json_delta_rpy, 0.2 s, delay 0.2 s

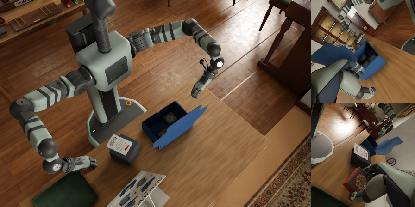R 400 -435 914, 5 -3 -100, 28 96 -2, 53, tips 13 6 105, 18 71 105, 4 71 105, -10 72 102. L 495 245 919, 0 -9 -100, -2 100 -9, 44, tips 13 -10 104, 18 -68 105, 4 -67 105, -11 -68 102. Base. Camera 873 -478 2017, -37 39 -84, 71 70 1

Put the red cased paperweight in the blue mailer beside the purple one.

{"right": {"position": {"x": 7.4, "y": 42.3, "z": 0.8}, "rotation": {"roll": 0.0, "pitch": 0.0, "yaw": 0.8}, "grip": 0.47}}
